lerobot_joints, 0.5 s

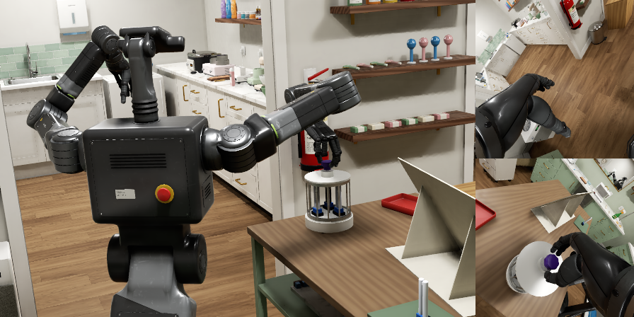R joints 121 52 -126 91 99 -115 164, 406 -421 1097, 0 0 -100, -71 -71 0, 44, tips 15 17 124, 24 76 126, 6 77 125, -10 40 66, -21 39 59. L joints 96 39 -45 100 68 -116 46, 468 218 1311, 0 0 -100, -100 0 0, 96, tips 15 12 123, 21 -106 124, 4 -106 125, -13 -107 122, -28 -104 102. Torso joints 361. Base. Camera -1538 -547 1625, 95 20 -25, 19 -98 -7
{"right_j1.pos": 121.4, "right_j2.pos": 52.1, "right_j3.pos": -126.3, "right_j4.pos": 90.6, "right_j5.pos": 99.2, "right_j6.pos": -115.2, "right_j7.pos": 164.5, "right_grip.pos": 46, "right_thumb_x.pos": 15.2, "right_thumb_y.pos": 17.2, "right_thumb_z.pos": 124.3, "right_index_x.pos": 24.0, "right_index_y.pos": 76.1, "right_index_z.pos": 125.5, "right_middle_x.pos": 5.8, "right_middle_y.pos": 76.9, "right_middle_z.pos": 125.1, "right_ring_x.pos": -9.8, "right_ring_y.pos": 40.2, "right_ring_z.pos": 66.4, "right_little_x.pos": -21.0, "right_little_y.pos": 38.8, "right_little_z.pos": 59.4, "left_j1.pos": 96.0, "left_j2.pos": 39.0, "left_j3.pos": -44.9, "left_j4.pos": 99.5, "left_j5.pos": 67.8, "left_j6.pos": -115.7, "left_j7.pos": 45.7, "left_grip.pos": 100, "left_thumb_x.pos": 15.0, "left_thumb_y.pos": 12.0, "left_thumb_z.pos": 123.1, "left_index_x.pos": 21.1, "left_index_y.pos": -105.7, "left_index_z.pos": 124.2, "left_middle_x.pos": 4.0, "left_middle_y.pos": -106.2, "left_middle_z.pos": 125.3, "left_ring_x.pos": -12.6, "left_ring_y.pos": -106.9, "left_ring_z.pos": 121.5, "left_little_x.pos": -28.2, "left_little_y.pos": -104.4, "left_little_z.pos": 102.2, "t1.pos": 361.0, "forward.pos": 0.0, "left.pos": 0.0, "turn_left.pos": 0.0}

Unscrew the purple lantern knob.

{"right_j1.pos": 121.7, "right_j2.pos": 52.7, "right_j3.pos": -126.3, "right_j4.pos": 92.9, "right_j5.pos": 96.5, "right_j6.pos": -114.5, "right_j7.pos": 160.7, "right_grip.pos": 20, "right_thumb_x.pos": 15.3, "right_thumb_y.pos": 30.5, "right_thumb_z.pos": 124.4, "right_index_x.pos": 24.0, "right_index_y.pos": 65.2, "right_index_z.pos": 125.6, "right_middle_x.pos": 6.6, "right_middle_y.pos": 62.7, "right_middle_z.pos": 125.2, "right_ring_x.pos": -9.8, "right_ring_y.pos": 40.2, "right_ring_z.pos": 66.0, "right_little_x.pos": -20.7, "right_little_y.pos": 38.8, "right_little_z.pos": 59.5, "left_j1.pos": 95.9, "left_j2.pos": 39.0, "left_j3.pos": -44.9, "left_j4.pos": 99.5, "left_j5.pos": 67.8, "left_j6.pos": -115.6, "left_j7.pos": 45.7, "left_grip.pos": 100, "left_thumb_x.pos": 15.0, "left_thumb_y.pos": 12.0, "left_thumb_z.pos": 123.1, "left_index_x.pos": 21.1, "left_index_y.pos": -105.6, "left_index_z.pos": 124.2, "left_middle_x.pos": 4.0, "left_middle_y.pos": -106.2, "left_middle_z.pos": 125.3, "left_ring_x.pos": -12.6, "left_ring_y.pos": -106.9, "left_ring_z.pos": 121.5, "left_little_x.pos": -28.2, "left_little_y.pos": -104.4, "left_little_z.pos": 102.2, "t1.pos": 361.0, "forward.pos": 0.0, "left.pos": 0.0, "turn_left.pos": 0.0}
